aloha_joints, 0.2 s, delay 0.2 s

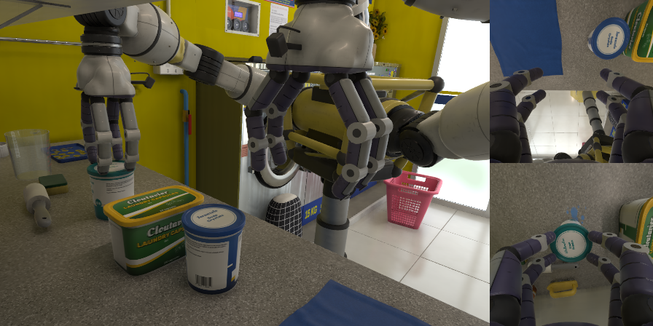R joints 109 -13 -90 35 104 -103 -53, 808 118 150, 0 1 -100, -21 98 1, 72, tips 30 -47 234, 29 50 234, -29 50 234, -29 -51 235. L joints -25 118 53 109 -58 103 -26, 520 519 227, 0 0 -100, 39 -92 0, 129, tips 30 78 235, 29 -77 235, -29 -78 235, -29 77 235. Torso joints 505. Camera 818 938 382, -39 -87 -29, -92 40 4
[-0.441, 2.059, 0.922, 1.896, -1.008, 1.791, -0.458, 0.64, 0.030, 0.078, 0.235, 0.029, -0.077, 0.235, -0.029, -0.078, 0.235, -0.029, 0.077, 0.235, 1.909, -0.225, -1.564, 0.602, 1.818, -1.792, -0.921, 0.36, 0.030, -0.047, 0.234, 0.029, 0.050, 0.234, -0.029, 0.050, 0.234, -0.029, -0.051, 0.235, 0.505]

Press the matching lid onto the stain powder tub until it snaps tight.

[-0.443, 2.060, 0.922, 1.893, -1.007, 1.790, -0.460, 0.64, 0.030, 0.078, 0.235, 0.029, -0.078, 0.235, -0.029, -0.077, 0.234, -0.029, 0.077, 0.234, 1.894, -0.223, -1.568, 0.614, 1.812, -1.785, -0.916, 0.28, 0.029, -0.042, 0.233, 0.029, 0.040, 0.232, -0.029, 0.040, 0.232, -0.029, -0.039, 0.233, 0.504]
